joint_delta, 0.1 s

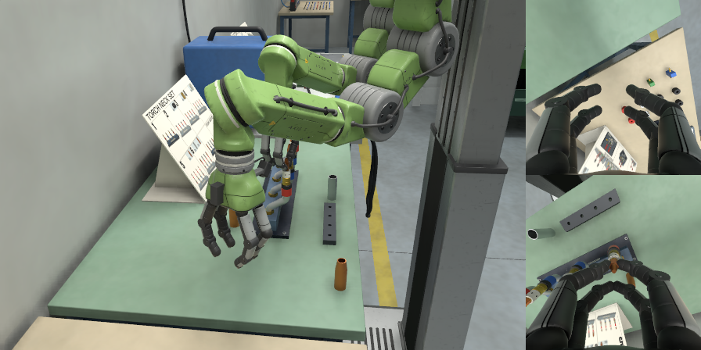R joints -50 -8 40 82 116 152 101, 332 103 185, 0 0 -100, 41 91 0, 5, tips 18 -9 146, 18 12 146, -18 5 145, -18 -5 145. L joints 44 -17 59 70 127 137 53, 370 486 201, 4 7 -100, -86 50 0, 34, tips 18 25 147, 18 -25 146, -18 -25 146, -18 25 146. Torso joints 846. Base. Camera 230 1089 652, 13 -88 -45, -99 -13 -3

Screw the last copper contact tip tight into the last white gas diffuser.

R500506476525482521610495t500518491i500477488m500479487r500520488 L500501500500500500500500t500500500i500500500m500501500r500499500 B500500500
